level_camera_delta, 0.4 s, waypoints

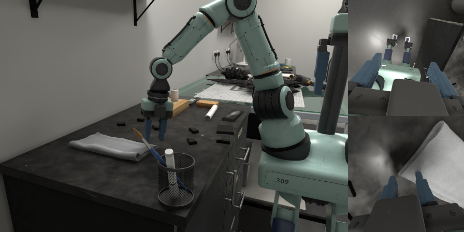R -63 312 804, -10 99 -4, -94 -11 -32, 38. L 310 84 447, 0 100 0, -92 0 40, 94. Camera 355, 0 29 96, 100 -1 0

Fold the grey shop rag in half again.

R502525500500500500500
